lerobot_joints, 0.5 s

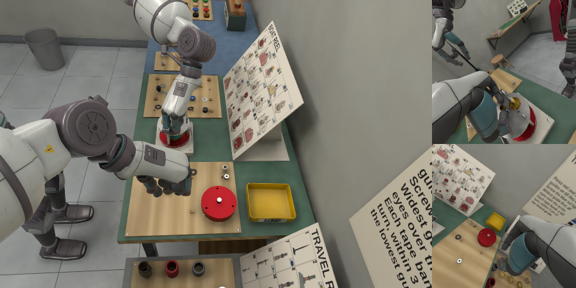R joints 88 70 -99 122 41 -58 69, 603 -305 189, 1 0 -100, 100 -1 1, 11, tips 21 36 153, 23 80 155, 9 54 92. L joints 68 29 -76 85 97 -68 -65, 613 -23 81, 0 0 -100, 36 93 0, 9, tips 24 -37 133, 26 -79 135, 8 -54 93. Torso joints 559. Base. Camera 643 -603 728, 11 62 -78, 99 -7 8
{"right_j1.pos": 88.3, "right_j2.pos": 69.9, "right_j3.pos": -98.6, "right_j4.pos": 121.8, "right_j5.pos": 41.1, "right_j6.pos": -57.9, "right_j7.pos": 68.6, "right_grip.pos": 9, "right_thumb_x.pos": 21.1, "right_thumb_y.pos": 36.0, "right_thumb_z.pos": 153.3, "right_index_x.pos": 23.3, "right_index_y.pos": 79.9, "right_index_z.pos": 154.7, "right_middle_x.pos": 8.9, "right_middle_y.pos": 54.4, "right_middle_z.pos": 92.4, "left_j1.pos": 68.0, "left_j2.pos": 29.0, "left_j3.pos": -75.7, "left_j4.pos": 85.4, "left_j5.pos": 96.7, "left_j6.pos": -67.7, "left_j7.pos": -65.1, "left_grip.pos": 8, "left_thumb_x.pos": 24.3, "left_thumb_y.pos": -36.9, "left_thumb_z.pos": 133.5, "left_index_x.pos": 26.3, "left_index_y.pos": -78.9, "left_index_z.pos": 135.4, "left_middle_x.pos": 8.3, "left_middle_y.pos": -54.2, "left_middle_z.pos": 92.7, "t1.pos": 559.2, "forward.pos": 0.0, "left.pos": 0.0, "turn_left.pos": 0.0}

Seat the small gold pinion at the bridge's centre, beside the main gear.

{"right_j1.pos": 88.3, "right_j2.pos": 69.9, "right_j3.pos": -98.6, "right_j4.pos": 121.8, "right_j5.pos": 41.1, "right_j6.pos": -57.9, "right_j7.pos": 68.6, "right_grip.pos": 9, "right_thumb_x.pos": 21.1, "right_thumb_y.pos": 36.0, "right_thumb_z.pos": 153.1, "right_index_x.pos": 23.1, "right_index_y.pos": 80.1, "right_index_z.pos": 154.7, "right_middle_x.pos": 8.8, "right_middle_y.pos": 54.6, "right_middle_z.pos": 92.3, "left_j1.pos": 68.0, "left_j2.pos": 29.0, "left_j3.pos": -75.7, "left_j4.pos": 85.4, "left_j5.pos": 96.7, "left_j6.pos": -67.7, "left_j7.pos": -65.1, "left_grip.pos": 2, "left_thumb_x.pos": 24.3, "left_thumb_y.pos": -39.5, "left_thumb_z.pos": 133.6, "left_index_x.pos": 27.6, "left_index_y.pos": -69.4, "left_index_z.pos": 135.5, "left_middle_x.pos": 8.1, "left_middle_y.pos": -54.3, "left_middle_z.pos": 93.1, "t1.pos": 559.2, "forward.pos": 0.0, "left.pos": 0.0, "turn_left.pos": 0.0}
